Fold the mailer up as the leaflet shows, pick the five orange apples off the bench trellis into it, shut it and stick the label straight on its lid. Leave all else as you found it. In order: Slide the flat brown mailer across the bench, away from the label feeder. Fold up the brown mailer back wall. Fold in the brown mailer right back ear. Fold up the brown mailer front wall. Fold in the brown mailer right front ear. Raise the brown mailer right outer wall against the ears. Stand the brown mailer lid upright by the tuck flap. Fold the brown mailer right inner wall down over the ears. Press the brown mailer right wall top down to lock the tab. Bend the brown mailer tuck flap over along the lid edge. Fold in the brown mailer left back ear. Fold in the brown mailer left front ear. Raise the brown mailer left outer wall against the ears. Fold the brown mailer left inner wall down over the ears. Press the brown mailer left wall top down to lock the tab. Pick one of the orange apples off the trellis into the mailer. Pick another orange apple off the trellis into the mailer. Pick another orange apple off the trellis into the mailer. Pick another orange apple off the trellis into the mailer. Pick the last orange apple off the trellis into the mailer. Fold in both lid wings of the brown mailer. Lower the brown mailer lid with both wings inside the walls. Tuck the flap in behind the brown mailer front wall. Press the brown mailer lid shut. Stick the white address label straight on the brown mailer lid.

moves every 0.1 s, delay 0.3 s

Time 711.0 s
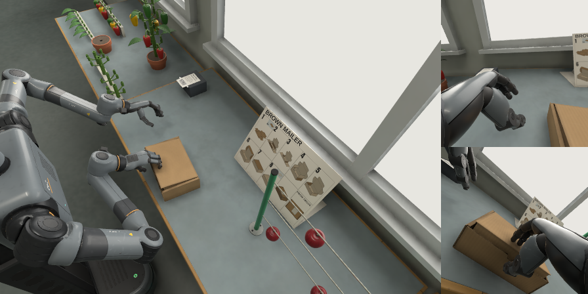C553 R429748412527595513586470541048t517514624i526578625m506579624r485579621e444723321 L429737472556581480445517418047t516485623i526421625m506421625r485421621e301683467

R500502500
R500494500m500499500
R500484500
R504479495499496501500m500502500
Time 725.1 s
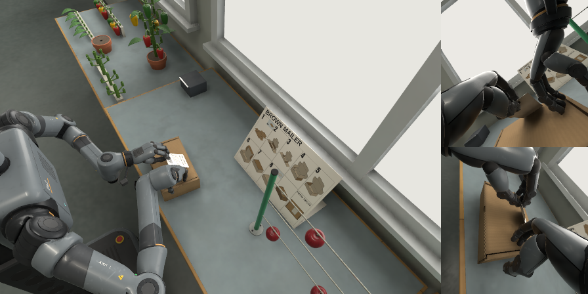C553 R458748390498600491521510597049t516514624i526579624m506579625r485579621e457693281 L447735414564571530436571469000t517458623i524447624m506446624r487450620e331729449

L494517497
L496516498t503488495m500508495
L497515499e498499501
L498511499e499499502
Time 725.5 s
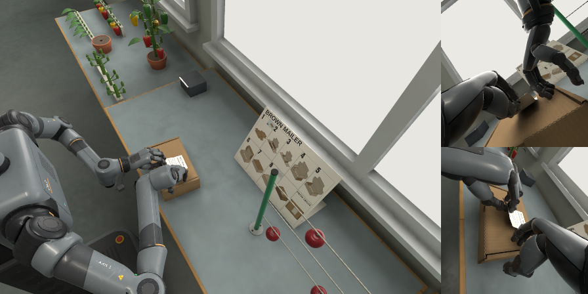C553 R458748390498600491521510597049t516514624i526579624m506579625r485579621e457693281 L443742412564571531436571469000t517458623i524447624m506446624r487450620e327730447

hold
hold
Rm500501501 Lt502486495m500506497r500503499
hold
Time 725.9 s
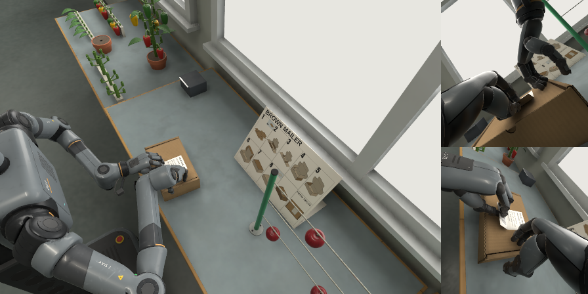C553 R458748390498600491521510597049t516514624i526579624m506580625r485579621e457694281 L442747412564570531437571469000t517460623i524448623m506447623r487448620e326730447

L502500502498500503500t501493498i500504499m500503499r500501499
L502498502496500509500t501500500i500501500m500501500r500499500
L503498503494500513500t500501500i500499500m500499500
L505498503494499513500t500501500i500498500m500498500r500498500
